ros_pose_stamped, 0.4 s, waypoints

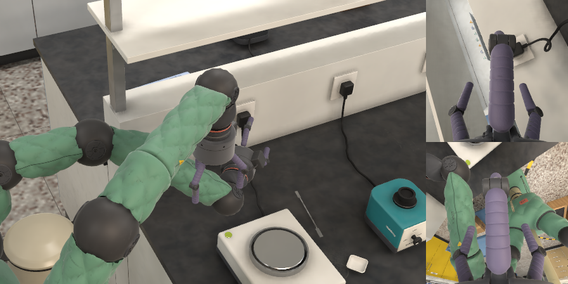R 495 11 338, 0 0 -100, 0 -100 0, 102. L 747 270 179, 67 74 -4, -2 -3 -100, 100. Camera -19 -892 1351, 37 66 -65, 89 -46 4
right_pose: {position: {x: 0.4948, y: 0.0107, z: 0.3377}, orientation: {x: 1.000, y: 0.000, z: -0.001, w: 0.001}}
right_gripper: {position: 0.1019}
left_pose: {position: {x: 0.7473, y: 0.2703, z: 0.1788}, orientation: {x: -0.672, y: 0.256, z: -0.251, w: 0.648}}
left_gripper: {position: 0.1001}

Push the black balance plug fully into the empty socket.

finished: true
